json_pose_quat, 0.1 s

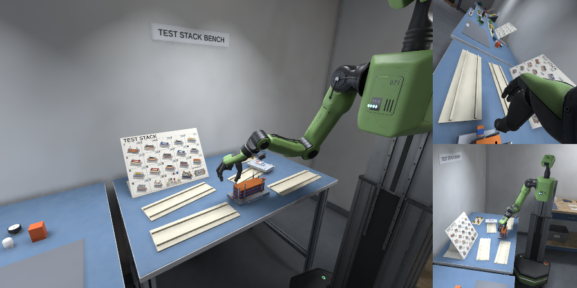R 500 -302 129, 8 -12 -99, 95 -30 12, 49, tips 15 15 124, 23 78 125, 6 78 126, -10 40 66. Base. Camera 799 423 559, -30 -90 -32, -95 31 1
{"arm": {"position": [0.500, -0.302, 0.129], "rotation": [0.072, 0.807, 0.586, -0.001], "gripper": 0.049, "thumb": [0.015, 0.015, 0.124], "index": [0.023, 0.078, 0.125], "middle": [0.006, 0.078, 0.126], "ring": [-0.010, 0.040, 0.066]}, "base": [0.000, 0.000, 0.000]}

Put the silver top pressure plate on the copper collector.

{"arm": {"position": [0.482, -0.350, 0.132], "rotation": [0.137, 0.794, 0.592, 0.014], "gripper": 0.044, "thumb": [0.015, 0.023, 0.123], "index": [0.023, 0.075, 0.125], "middle": [0.006, 0.074, 0.125], "ring": [-0.010, 0.041, 0.065]}, "base": [0.000, 0.000, -0.001]}
